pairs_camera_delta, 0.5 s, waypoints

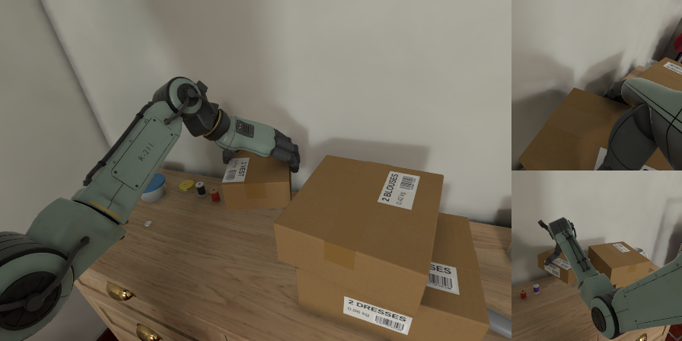R 10 -27 682, 12 52 85, 99 -3 -12, 115, tips 20 -25 139, 27 139 139, 5 139 141, -16 142 135. Camera 523, -14 -84 -53

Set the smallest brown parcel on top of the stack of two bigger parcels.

position x=-7 y=-99 z=-75 rotation rx=+0.5 ry=+4.8 rz=+3.3 thumb thumb_x=+0 thumb_y=+12 thumb_z=+4 index index_x=+0 index_y=-9 index_z=+4 middle middle_x=+0 middle_y=-5 middle_z=+1 ring ring_x=+0 ring_y=-2 ring_z=+1
